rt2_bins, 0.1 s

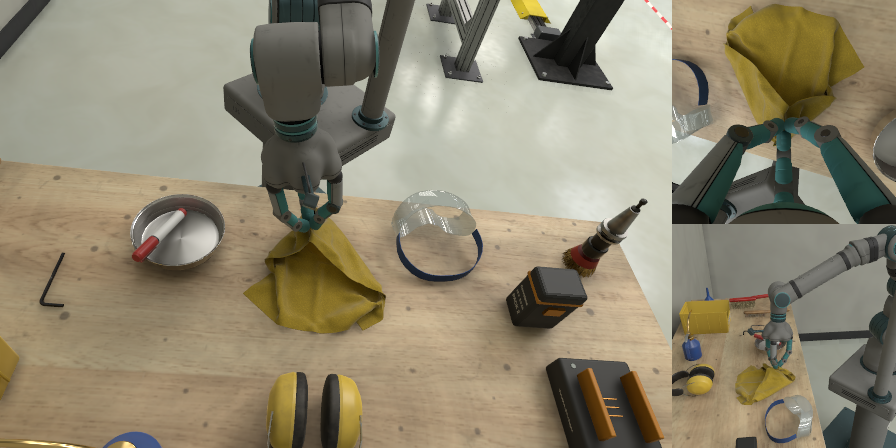R 310 360 79, -9 19 -98, 43 -88 -21, 1, tips 0 -10 180, 9 5 180, -10 5 179. Camera 666 662 654, -52 -36 -78, -70 70 15

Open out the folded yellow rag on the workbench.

0 125 129 129 123 126 128 217 128 128 128 128 128 128 128 128 128
